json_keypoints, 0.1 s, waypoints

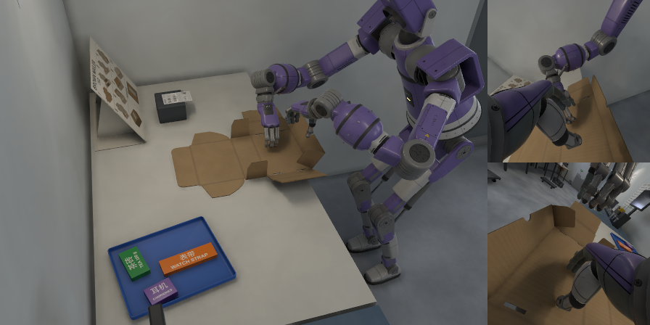R 543 -72 27, 1 -1 -100, 9 100 -1, 58, tips 15 11 124, 21 83 125, 4 84 125, -12 84 122. L 479 50 151, 4 -17 -98, -23 96 -17, 60, tips 15 -9 124, 21 -84 126, 4 -84 125, -12 -85 122. Base. Camera 1015 1231 1063, -21 -74 -64, -96 27 0
{"right": {"points": [542.4, -71.6, 147.3, 539.7, -111.1, 27.5, 546.3, -33.7, 27.0], "thumb": [14.9, 10.7, 124.0], "index": [20.9, 82.7, 124.7], "middle": [4.2, 84.1, 125.4], "ring": [-12.3, 83.7, 121.7]}, "left": {"points": [473.7, 70.0, 269.5, 469.1, 88.3, 144.3, 487.9, 11.3, 158.3], "thumb": [14.8, -8.9, 124.4], "index": [20.9, -84.4, 125.6], "middle": [3.8, -84.4, 125.1], "ring": [-12.4, -85.4, 121.7]}, "base": [0.0, 0.0, 0.000]}

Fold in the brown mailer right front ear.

{"right": {"points": [536.9, -92.8, 216.7, 536.4, -110.4, 94.6, 544.3, -53.5, 100.0], "thumb": [15.0, 11.3, 123.9], "index": [20.9, 81.4, 125.9], "middle": [4.3, 81.9, 125.1], "ring": [-12.4, 82.5, 121.7]}, "left": {"points": [511.8, 39.5, 250.8, 507.7, 70.2, 127.7, 520.8, -11.6, 134.9], "thumb": [14.9, -7.2, 124.4], "index": [20.9, -85.5, 125.6], "middle": [3.9, -85.7, 125.0], "ring": [-12.4, -86.6, 121.7]}}
